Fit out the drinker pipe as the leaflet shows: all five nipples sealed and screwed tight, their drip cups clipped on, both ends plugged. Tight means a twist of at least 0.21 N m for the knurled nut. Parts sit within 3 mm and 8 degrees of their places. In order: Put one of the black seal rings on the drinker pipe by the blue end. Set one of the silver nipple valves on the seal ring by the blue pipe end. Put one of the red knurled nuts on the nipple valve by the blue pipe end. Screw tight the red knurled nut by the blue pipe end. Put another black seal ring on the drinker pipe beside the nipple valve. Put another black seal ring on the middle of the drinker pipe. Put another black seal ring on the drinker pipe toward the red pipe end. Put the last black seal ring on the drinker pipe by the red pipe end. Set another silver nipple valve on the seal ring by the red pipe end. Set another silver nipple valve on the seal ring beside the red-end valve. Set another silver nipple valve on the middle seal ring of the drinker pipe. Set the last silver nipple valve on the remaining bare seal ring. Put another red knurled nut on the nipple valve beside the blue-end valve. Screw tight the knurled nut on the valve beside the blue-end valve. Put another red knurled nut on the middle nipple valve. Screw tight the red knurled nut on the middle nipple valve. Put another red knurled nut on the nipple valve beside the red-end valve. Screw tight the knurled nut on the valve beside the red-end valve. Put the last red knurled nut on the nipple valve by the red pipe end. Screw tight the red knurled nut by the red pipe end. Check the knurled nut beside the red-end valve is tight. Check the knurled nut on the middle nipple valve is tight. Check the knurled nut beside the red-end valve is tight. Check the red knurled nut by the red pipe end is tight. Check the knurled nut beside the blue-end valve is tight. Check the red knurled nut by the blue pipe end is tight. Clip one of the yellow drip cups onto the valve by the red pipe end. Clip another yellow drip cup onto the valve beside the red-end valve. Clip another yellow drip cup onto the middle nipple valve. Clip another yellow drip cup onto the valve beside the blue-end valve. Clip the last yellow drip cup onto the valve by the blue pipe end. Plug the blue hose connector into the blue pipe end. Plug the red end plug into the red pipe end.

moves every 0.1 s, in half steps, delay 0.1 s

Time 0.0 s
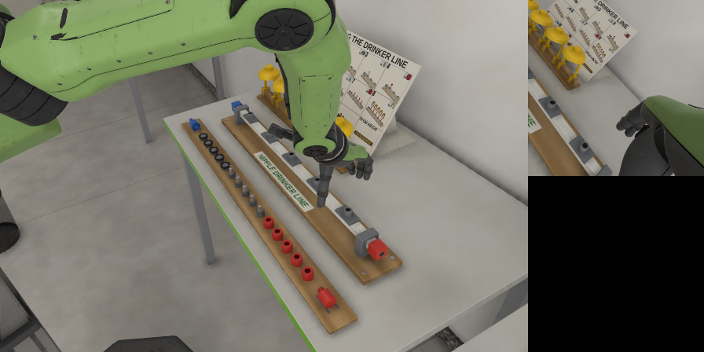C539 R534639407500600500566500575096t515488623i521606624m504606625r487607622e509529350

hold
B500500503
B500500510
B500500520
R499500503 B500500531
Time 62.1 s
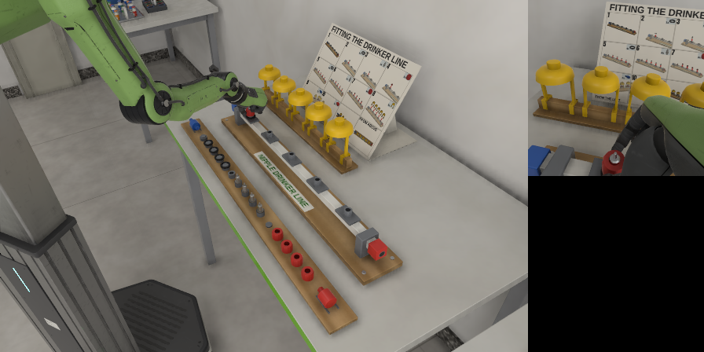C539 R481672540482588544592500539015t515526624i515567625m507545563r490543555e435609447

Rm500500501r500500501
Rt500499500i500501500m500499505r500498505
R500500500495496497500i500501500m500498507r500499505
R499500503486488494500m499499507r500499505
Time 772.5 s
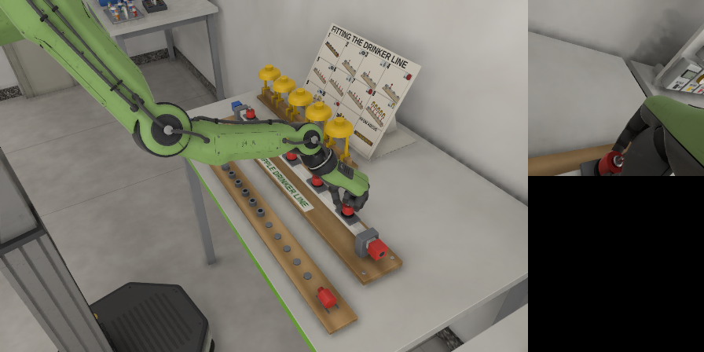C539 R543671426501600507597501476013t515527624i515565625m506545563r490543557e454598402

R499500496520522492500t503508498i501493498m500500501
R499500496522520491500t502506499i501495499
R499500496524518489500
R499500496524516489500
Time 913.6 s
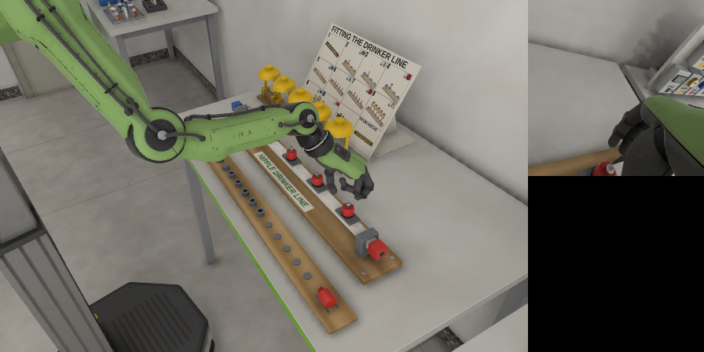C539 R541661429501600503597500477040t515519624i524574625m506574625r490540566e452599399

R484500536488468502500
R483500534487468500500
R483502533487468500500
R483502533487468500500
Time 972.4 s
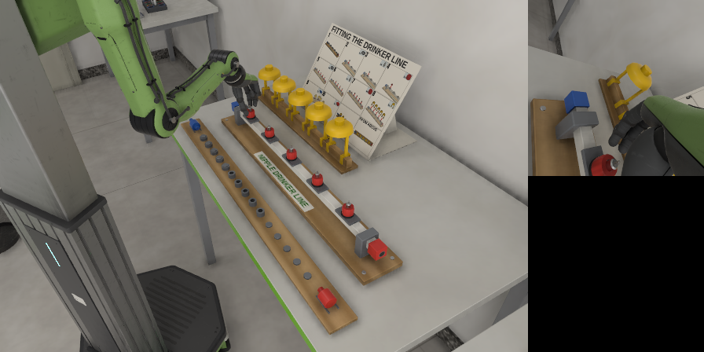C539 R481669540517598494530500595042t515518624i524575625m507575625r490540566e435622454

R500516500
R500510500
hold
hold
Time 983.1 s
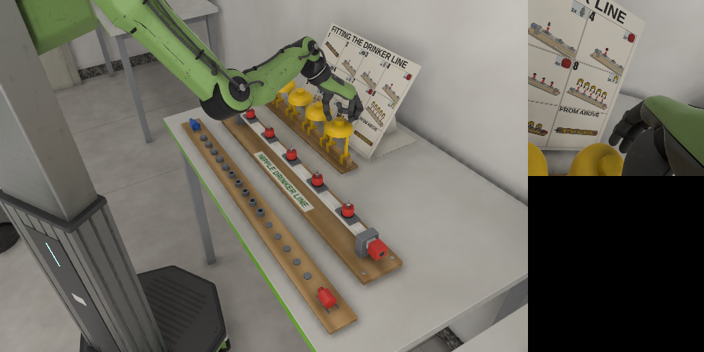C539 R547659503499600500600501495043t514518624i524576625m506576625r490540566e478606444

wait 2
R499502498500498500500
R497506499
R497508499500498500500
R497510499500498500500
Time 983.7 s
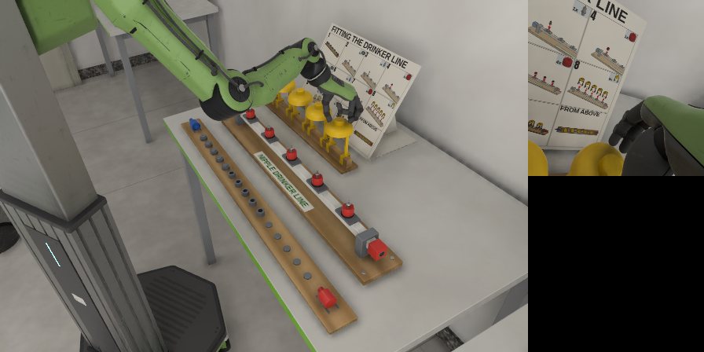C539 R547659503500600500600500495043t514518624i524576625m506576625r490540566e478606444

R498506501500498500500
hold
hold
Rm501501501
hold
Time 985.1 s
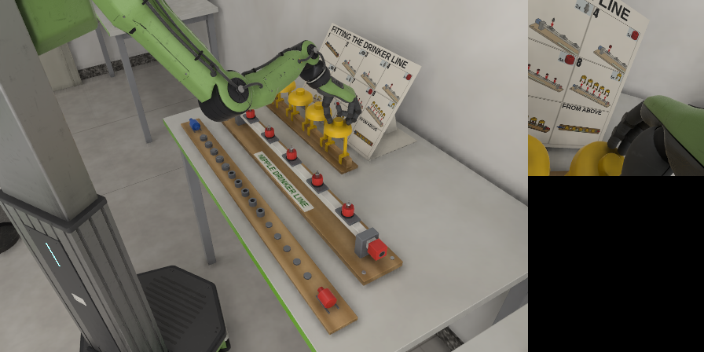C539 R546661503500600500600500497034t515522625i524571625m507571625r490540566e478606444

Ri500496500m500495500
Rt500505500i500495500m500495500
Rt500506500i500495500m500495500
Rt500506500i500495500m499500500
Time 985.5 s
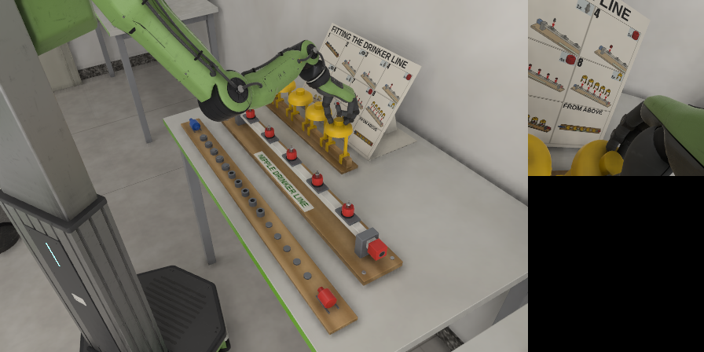C539 R546661503499600500600501497025t515525625i524566625m507565626r490540566e478606444

Rt500503499i500499499m500499499
Rt501508498i499497499m500496499r500500499
Rt501513496i499495498m500493497r500500497
R502498499t502516495i499493498m499492497
R500492500r500500497
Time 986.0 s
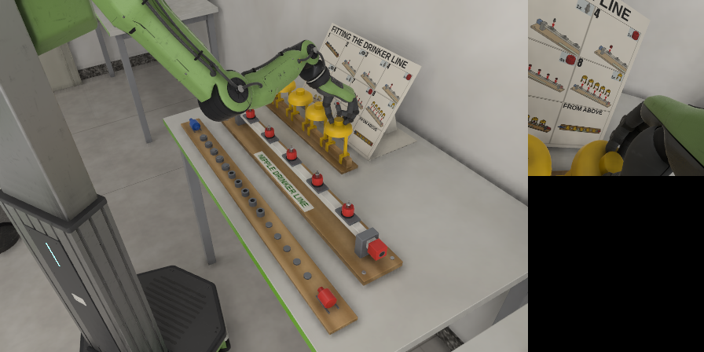C539 R546661503499600500600501497022t515528625i524564625m507564625r490541564e478606444

R501484502499500498500t501515496i499492498m500492497r500500497
R499476503497500499500
R499472503r500500497
R497466505497500499500
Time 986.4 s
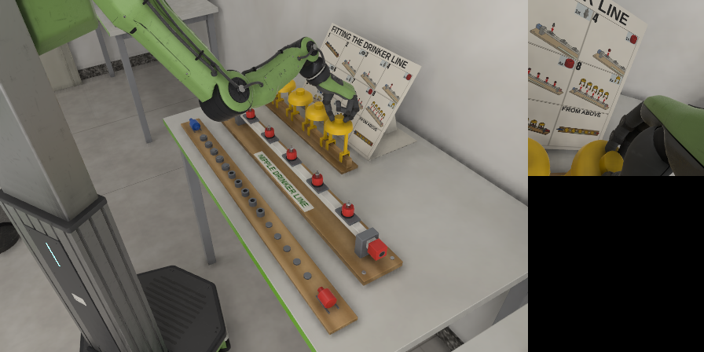C539 R546658503500600499600500496020t515528624i524563625m506564625r490541561e478606444

R499464504497502499500i498493498r500501497
R501458502500508500500
R500456500500514500500
R497454499501516502500r500501499
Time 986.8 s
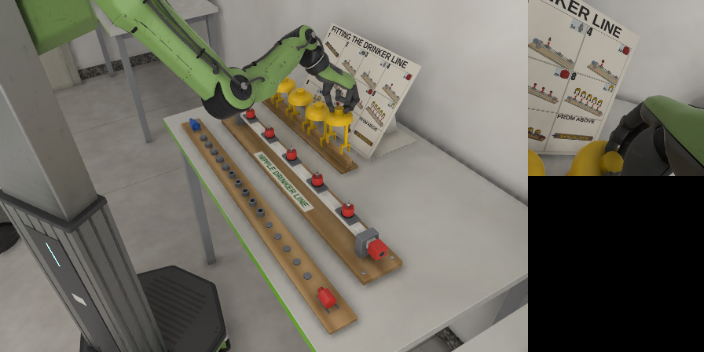C539 R546651504501600498600499494020t515528624i524563625m507564625r490541557e480605444

R499454498501518502500
R501452496503520501500
R501448496503524501500
R501444496503524501500
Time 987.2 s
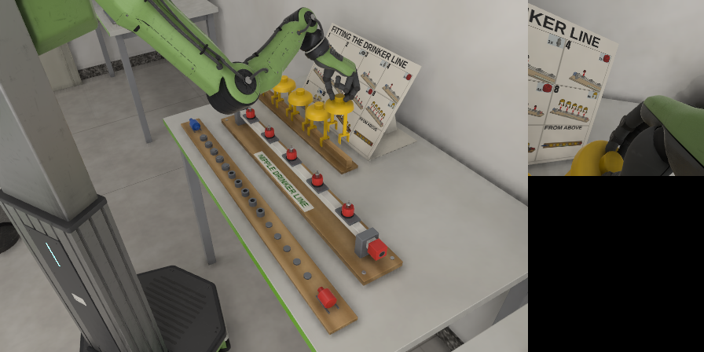C539 R546641503500600499598500481020t515528624i524563625m507564625r490542556e483603446

R501436504501522502500
R499432511501516502500
R490440522501502502500
R478458532500484500500
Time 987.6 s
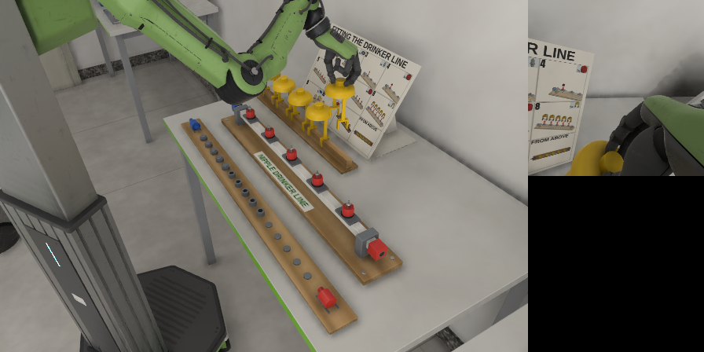C539 R546629504499600501594501467020t515528624i524563625m507564625r490542556e486599450

R470478539500472500500
R467492542500466500500
R467500544500466500500
R469502547500466500500
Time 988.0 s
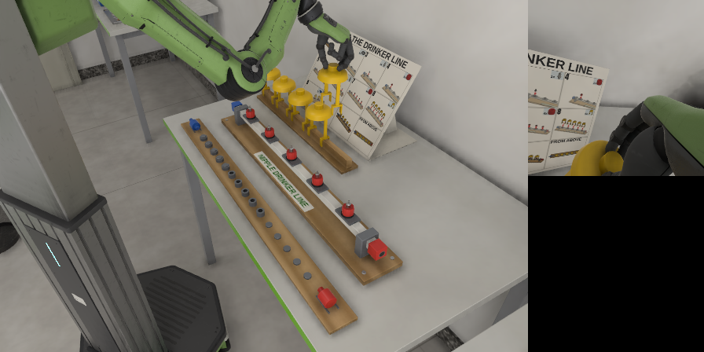C539 R541623511499600500598501482020t515528624i524563625m507564625r490542556e485600453

R467502550500466500500
R465500550500466500500
R463500551500466500500
R462500552500466500500
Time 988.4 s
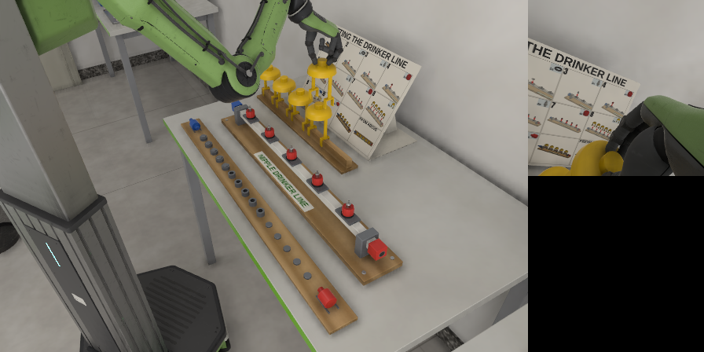C539 R534623521499600500600501507020t515528624i524563625m507564625r490542556e481603457

R460500554500468500500
R461500556500468500500
R463500557502470499500
R462500554500470500500
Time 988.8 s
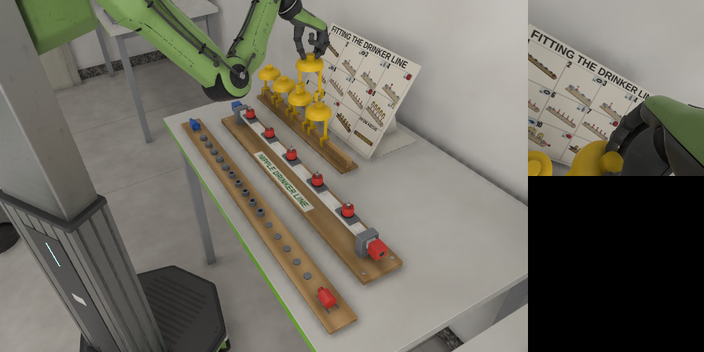C539 R527623531499600499595502530020t515528624i524563625m507564625r490542556e476606463

R463498551500472500500
R465498549500474500500
R466500546500476500500
R466502546502478499500
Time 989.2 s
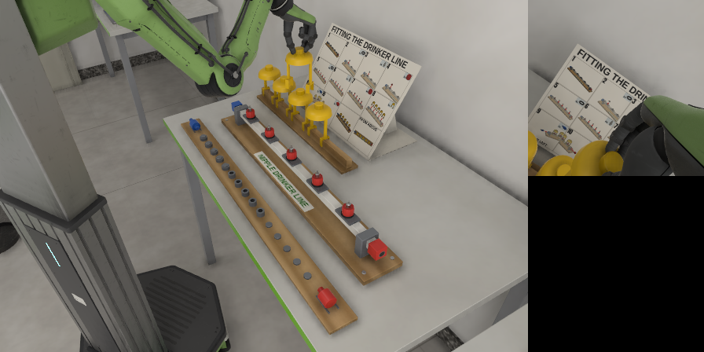C539 R520623541499600499588501548020t515528624i524563625m507564625r490542556e471607470

R469502543502480499500
R473502540500480500500
R474500537500482500500
R473500535500484500500
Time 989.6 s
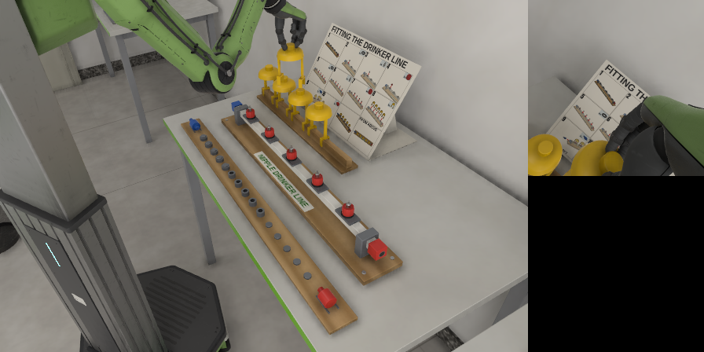C539 R514623550499600499579501561020t515528624i524563625m507564625r490542556e467608476

R476498532500486500500
R478498530500488500500
R480498525500490500500
R484498522500490500500
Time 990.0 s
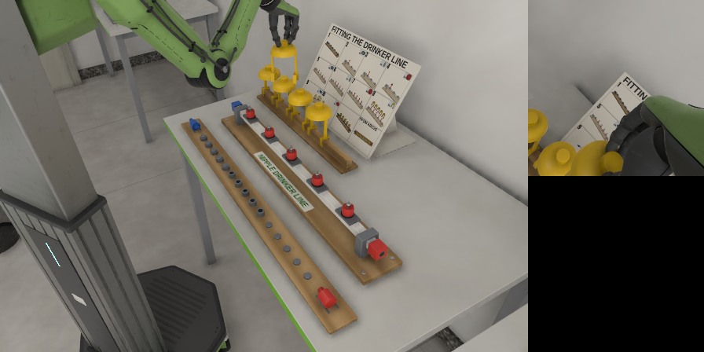C539 R509623557499600499572501569020t515528624i524563625m507564625r490542556e464607482

R488498516
R494500508502496499500
R497500503
R498500501500500500500
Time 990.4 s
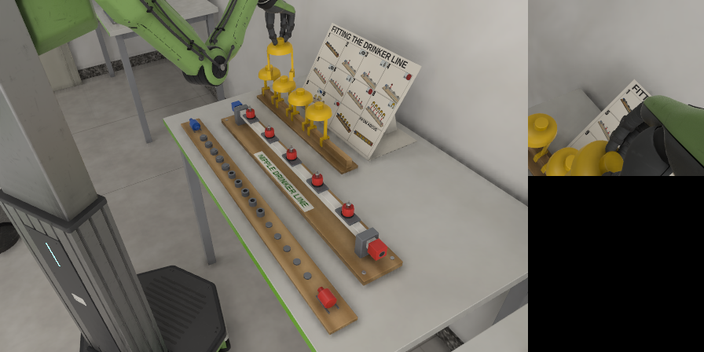C539 R507623560499600499569501573020t515528624i524563625m507564625r490542556e462607484

hold
R500500500
B500500498
B500500491
B500500480
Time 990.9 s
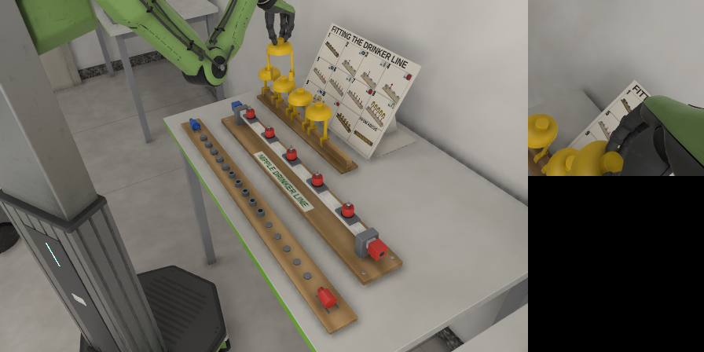C539 R507623560499600499569501573020t515528624i524563625m507564625r490542556e462607484

R501500497 B500500467
B500500457
B500500448
R499498498 B500500440
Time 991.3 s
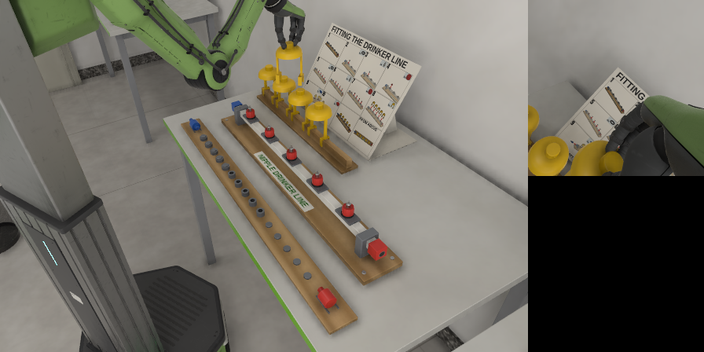C539 R515623549499600499574501567020t515528624i524563625m507564625r490542556e464607477

B500500433
R499500498 B500500427
B499500421
R501500497t500514496i499492498m499493498r500501499 B499500417
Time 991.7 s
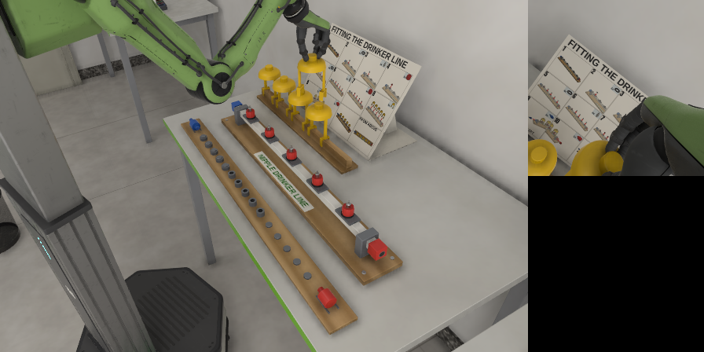C539 R531623523499600499585501552020t515528624i524563625m507564625r490542556e467607462

B500500415
B500500415
B499500417
B499500418
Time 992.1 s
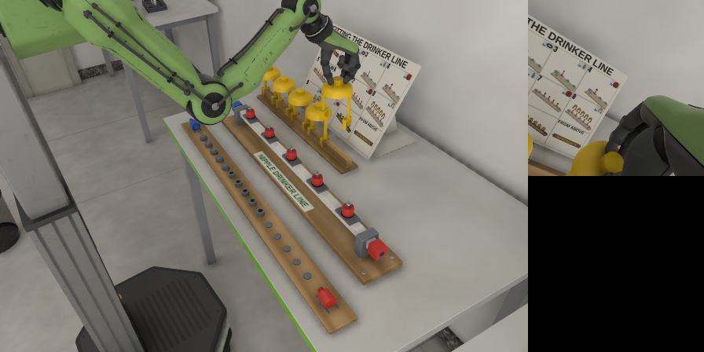C539 R543623486499600500595501530020t514528624i524563625m506564625r490543556e467607441

B500500422
B500500427
B499500435
R501500502 B499500443
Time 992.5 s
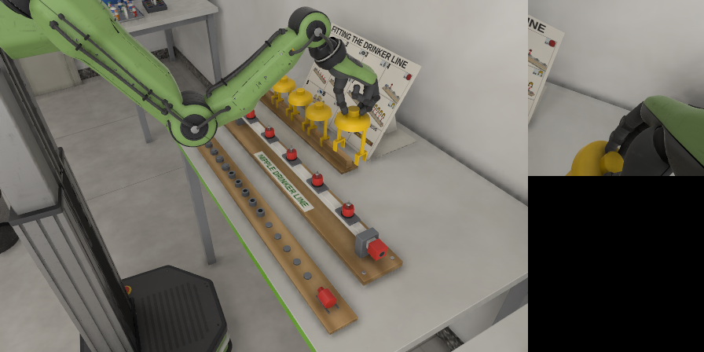C539 R546623449499600500600501508020t514528624i524563625m506564625r490543555e462607423

B500500452
B500500460
R501500502 B500500471
B499500482
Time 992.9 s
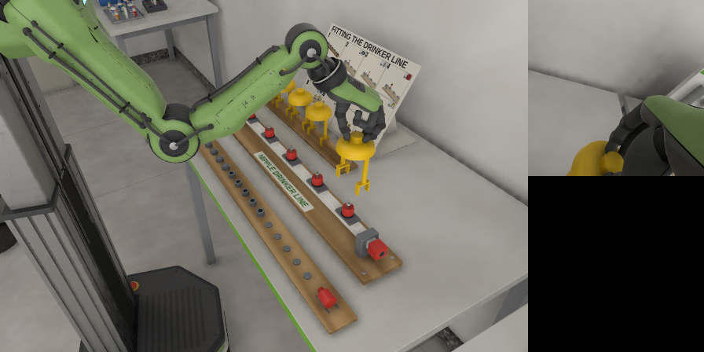C539 R544623425499600500600501493020t514528624i524563625m506564625r490543555e457607411

R501500504
hold
hold
hold
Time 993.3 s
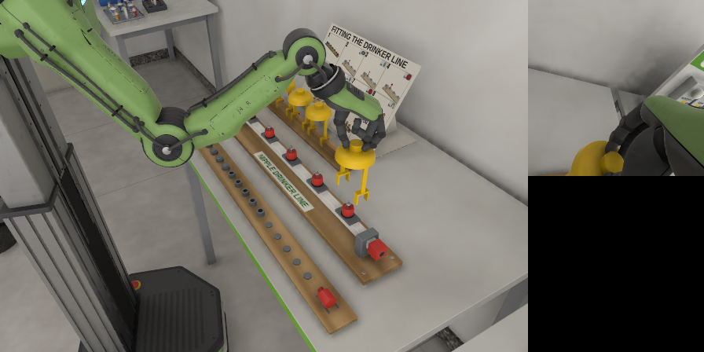C539 R543623421499600501600501490020t514528624i524563625m506564625r490543555e455607409

hold
hold
R498498501
hold
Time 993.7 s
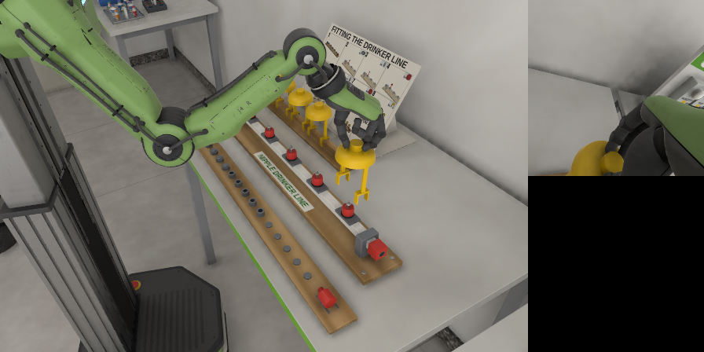C539 R543623421499600500600501491020t514528624i524563625m506564625r490543555e455607409

hold
hold
R502514508502498499500
R503530516
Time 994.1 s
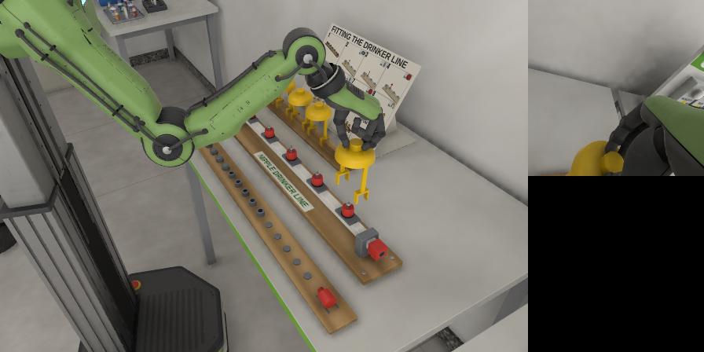C539 R543623421499600501600501491020t514528624i524563625m506564625r490543555e455607409

R500546521503496501500
R500550521502494499500
R498554515501494497500
R499554509499494496500
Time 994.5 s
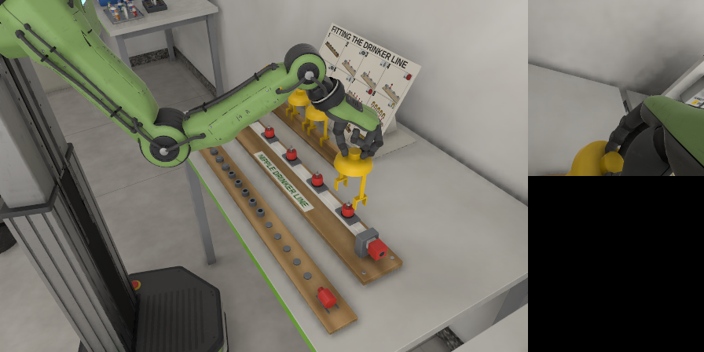C539 R543632425499600502600501494020t514528624i524563625m506563625r490543555e453609411

R499548504499496498500t502514496i498492497
R499538503
R498526501
R500518500
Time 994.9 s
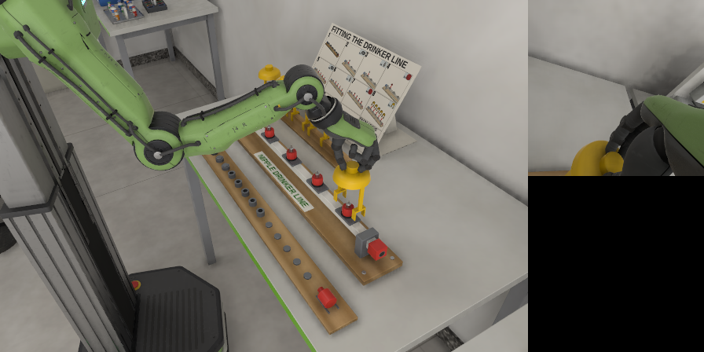C539 R543641426500600502600500496020t514528624i524563625m506563625r490543555e449611412

R500512500
R498512501
hold
hold
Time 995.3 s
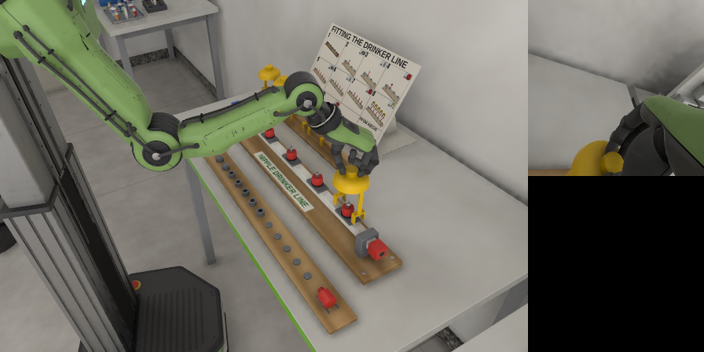C539 R543644426500600502600500496020t514528624i524563625m506563625r490543555e448611412

hold
hold
hold
hold
hold
hold
R500500500
hold
hold
hold
hold
R500500500
hold
hold
hold
hold
R500500500
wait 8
R500500500499500503500
hold
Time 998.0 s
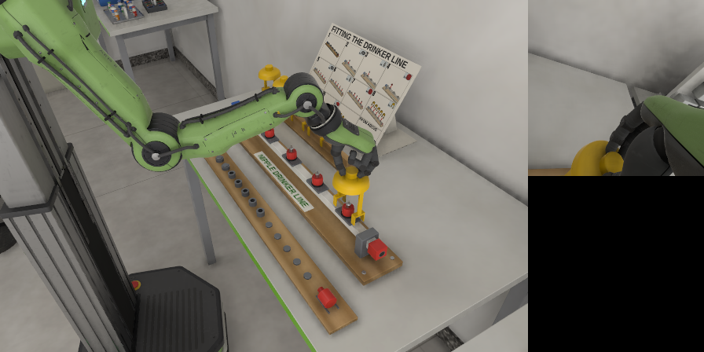C539 R543644425500600502600500496020t514528624i524563625m506563625r490543555e448611412

hold
R501500502
hold
Rt500514496m501493497
hold
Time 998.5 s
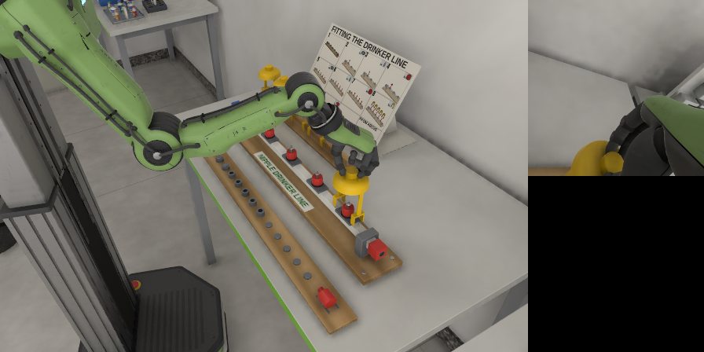C539 R543644425499600502600501497020t514528624i524563625m506563625r490543555e449611412

R500500500
hold
hold
hold
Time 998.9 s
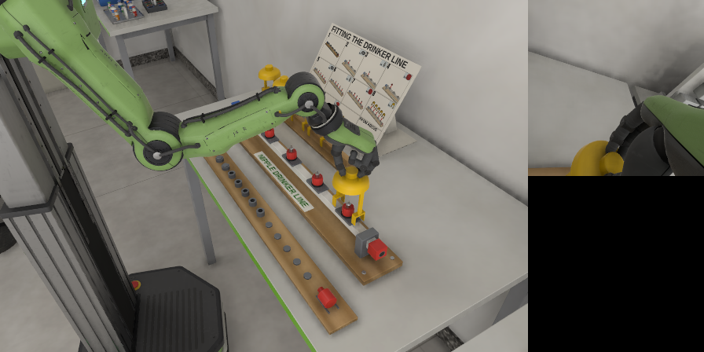C539 R543645425499600502600501497020t513528624i524562625m507563625r490543555e449611412

Rt502515497m499494498
R500502500
R499502498
hold
hold
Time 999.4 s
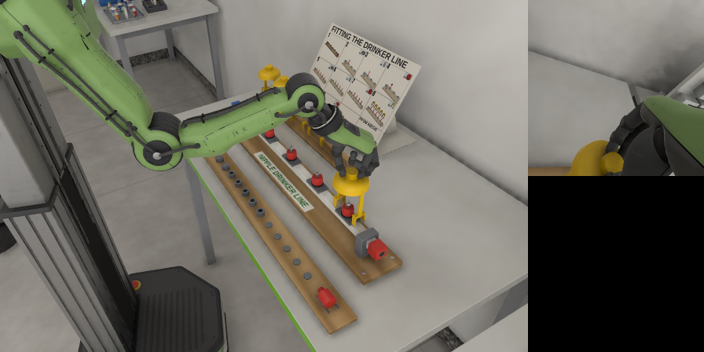C539 R543645425499600502600501496020t514528625i524562625m506563625r490543555e449611412

R501500502500498500500
hold
hold
R502500499501502502500
R501500497
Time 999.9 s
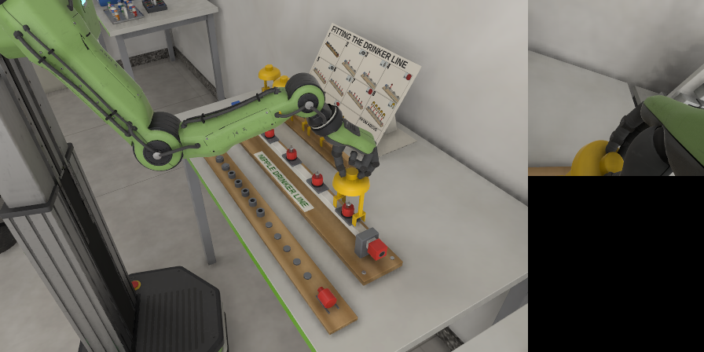C539 R543645425499600501600501497020t514528625i524562625m506563625r490543555e449611412

R503500497501504504500
R503502497501504504500
R502504499
R500508500t503515496m500493497
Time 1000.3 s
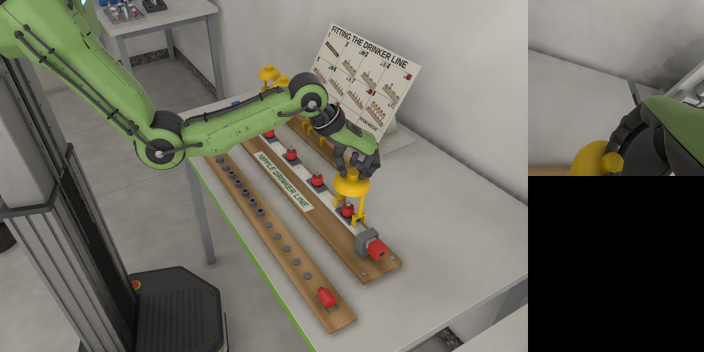C539 R544645425497600502600504495020t514528625i524562625m506563625r490543555e450610412

R501510502
R501510502
R500508500
R499506498
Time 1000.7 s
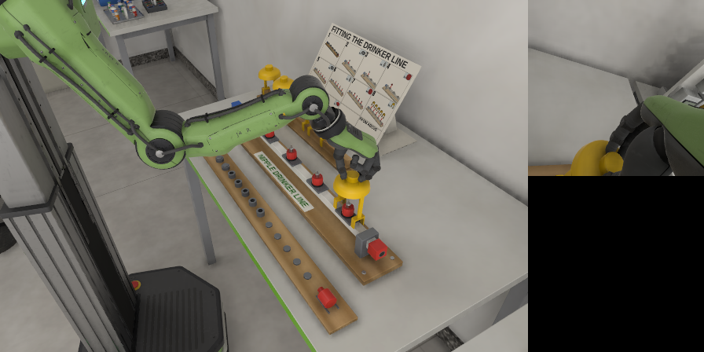C539 R544647425496600502600504495020t515528625i524562625m506563625r490543555e450610412

R497508499
hold
hold
R500504500
R500502500
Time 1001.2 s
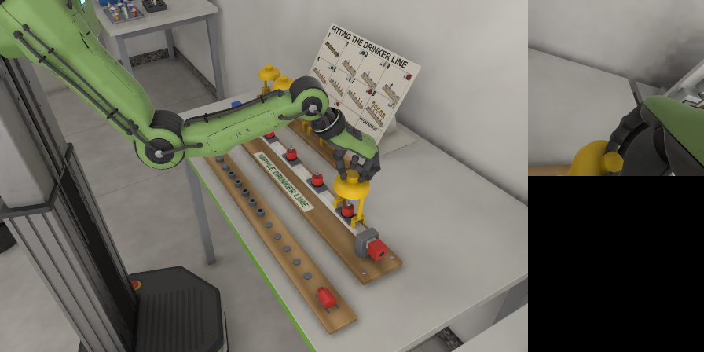C539 R544647425496600502600504495020t515528625i524563625m506563625r490543555e450610412

R498500501
R496500501497498499500
R496498501497496499500
R497498503497496499500
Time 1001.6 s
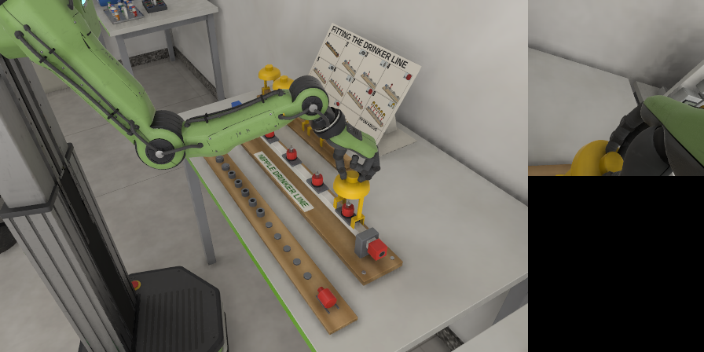C539 R544647425496600502600504495020t515528625i524563625m506563625r490543555e450610412

hold
hold
hold
R500502500
R500504500
